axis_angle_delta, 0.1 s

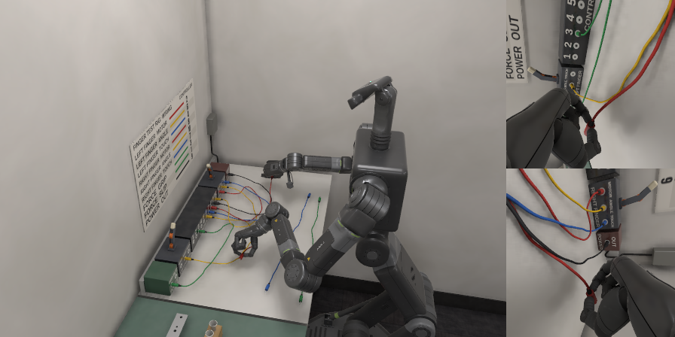R 440 -467 52, 10 -65 -76, 99 15 0, 2, tips 18 34 106, 18 59 108, 6 45 62, -10 42 56, -22 41 51. L 445 118 53, 10 62 -78, -98 19 3, 3, tips 18 -34 106, 18 -59 108, 6 -45 62, -10 -42 55, -22 -42 50. Base. Camera 80 1436 1296, 20 -83 -53, -97 -22 -1

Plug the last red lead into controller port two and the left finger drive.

right position: 1.8 4.9 0.4; rotation: -0.04 0.11 0.99 8.2; gripper: 0.0; thumb: 0.1 0.9 -0.5; index: 0.2 -1.0 -0.6; middle: 0.0 0.0 0.0; ring: 0.0 0.0 0.0; little: 0.0 0.0 0.0
left position: 1.9 0.8 0.2; rotation: -0.11 0.53 -0.84 9.4; gripper: 0.0; thumb: 0.1 -0.9 -0.5; index: 0.2 1.0 -0.6; middle: 0.0 -0.1 0.0; ring: 0.0 -0.1 0.0; little: 0.0 0.0 0.0
